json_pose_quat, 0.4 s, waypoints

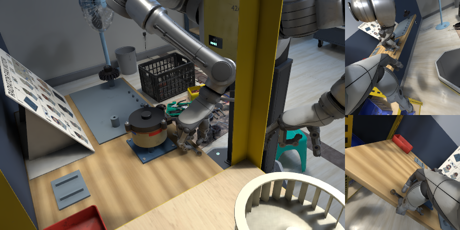R 458 141 7, 1 -6 -100, 98 -21 3, 8, tips 17 33 122, 18 68 124, 7 47 80, -11 43 71. L 330 369 52, 0 -1 -100, -47 88 0, 104, tips 9 10 133, 26 -112 134, 7 -112 135, -11 -43 71. Base. Camera 901 583 553, -53 -63 -56, -72 69 -8
{"right": {"position": [0.458, 0.141, 0.007], "rotation": [0.027, 0.777, 0.629, -0.014], "gripper": 0.008, "thumb": [0.017, 0.033, 0.122], "index": [0.018, 0.068, 0.124], "middle": [0.007, 0.047, 0.080], "ring": [-0.011, 0.043, 0.071]}, "left": {"position": [0.330, 0.369, 0.052], "rotation": [0.002, 0.245, -0.970, 0.003], "gripper": 0.104, "thumb": [0.009, 0.010, 0.133], "index": [0.026, -0.112, 0.134], "middle": [0.007, -0.112, 0.135], "ring": [-0.011, -0.043, 0.071]}, "base": [0.000, 0.000, 0.000]}

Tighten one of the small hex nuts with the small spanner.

{"right": {"position": [0.455, 0.128, 0.008], "rotation": [0.004, 0.775, 0.632, -0.003], "gripper": 0.009, "thumb": [0.016, 0.033, 0.122], "middle": [0.007, 0.047, 0.079]}, "left": {"gripper": 0.103, "thumb": [0.009, 0.009, 0.134], "index": [0.026, -0.112, 0.135], "middle": [0.007, -0.113, 0.135]}}
